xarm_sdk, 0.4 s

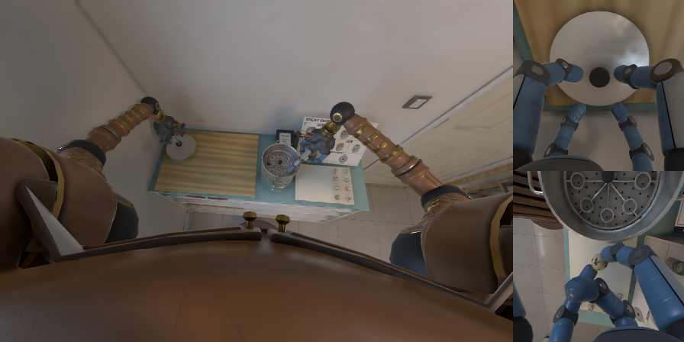R 523 -208 283, -15 19 -97, 72 -65 -24, 96, tips 0 -141 158, 19 -1 180, 0 -26 113, -17 1 180. L 668 586 123, 0 0 -100, -70 -71 0, 64, tips 0 42 179, 41 0 179, 0 -41 179, -41 0 179. Base. Camera 96 7 1050, 39 4 -92, 10 -100 0
right.set_servo_cartesian([523.2, -207.9, 283.1, -166.2, -2.4, 47.0])
right.set_gripper_position(417)
right.move_thumb(0.0, -141.3, 158.2)
right.move_index(19.3, -0.9, 180.3)
right.move_middle(0.0, -25.9, 113.1)
right.move_ring(-17.4, 1.0, 179.6)
left.set_servo_cartesian([668.0, 585.9, 123.0, 179.8, 0.0, -44.8])
left.set_gripper_position(277)
left.move_thumb(0.0, 41.9, 179.1)
left.move_index(41.2, 0.1, 179.0)
left.move_middle(-0.2, -41.4, 179.2)
left.move_ring(-41.5, 0.0, 178.8)
base.move(0.0, 0.0, 0.0)

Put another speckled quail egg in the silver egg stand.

right.set_servo_cartesian([498.1, -112.8, 281.8, -165.8, -2.8, 50.4])
right.set_gripper_position(414)
right.move_thumb(0.0, -141.5, 157.9)
right.move_index(9.4, -0.8, 175.9)
right.move_middle(0.0, -25.8, 113.0)
right.move_ring(-5.4, 0.9, 173.1)
left.set_servo_cartesian([667.9, 586.1, 123.0, 179.8, -0.1, -44.8])
left.move_thumb(0.0, 42.0, 179.1)
left.move_index(41.9, 0.1, 179.4)
left.move_middle(-0.2, -41.5, 179.2)
left.move_ring(-41.7, 0.0, 179.4)
base.move(0.0, -0.1, 0.0)
